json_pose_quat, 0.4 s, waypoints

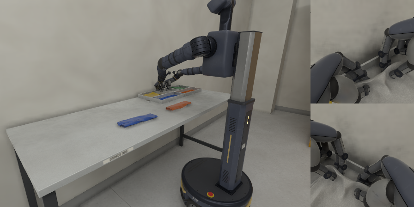R 712 -130 833, -5 39 -92, 97 24 5, 1, tips 17 40 123, 23 56 125, 6 55 124, -10 43 56, -22 42 51. L 707 -63 833, 3 -39 -92, -100 4 -5, 0, tips 16 -40 123, 24 -56 125, 6 -55 125, -10 -43 56, -22 -42 51. Base. Camera -567 1111 1211, 73 -62 -29, -65 -76 0
{"right": {"position": [0.712, -0.130, 0.833], "rotation": [0.144, -0.599, -0.774, -0.143], "gripper": 0.001, "thumb": [0.017, 0.040, 0.123], "index": [0.023, 0.056, 0.125], "middle": [0.006, 0.055, 0.124], "ring": [-0.010, 0.043, 0.056], "little": [-0.022, 0.042, 0.051]}, "left": {"position": [0.707, -0.063, 0.833], "rotation": [0.127, 0.674, -0.710, 0.157], "gripper": 0.000, "thumb": [0.016, -0.040, 0.123], "index": [0.024, -0.056, 0.125], "middle": [0.006, -0.055, 0.125], "ring": [-0.010, -0.043, 0.056], "little": [-0.022, -0.042, 0.051]}, "base": [0.000, 0.000, 0.000]}

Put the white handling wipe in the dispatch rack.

{"right": {"position": [0.710, -0.131, 0.834], "rotation": [0.141, -0.599, -0.775, -0.146], "gripper": 0.005, "thumb": [0.015, 0.034, 0.123], "index": [0.023, 0.062, 0.124], "middle": [0.006, 0.062, 0.124], "ring": [-0.010, 0.041, 0.062], "little": [-0.021, 0.040, 0.056]}, "left": {"position": [0.705, -0.063, 0.832], "rotation": [0.126, 0.675, -0.710, 0.157], "gripper": 0.004, "thumb": [0.015, -0.033, 0.123], "index": [0.024, -0.062, 0.125], "middle": [0.007, -0.062, 0.125], "ring": [-0.010, -0.040, 0.060], "little": [-0.021, -0.040, 0.054]}}
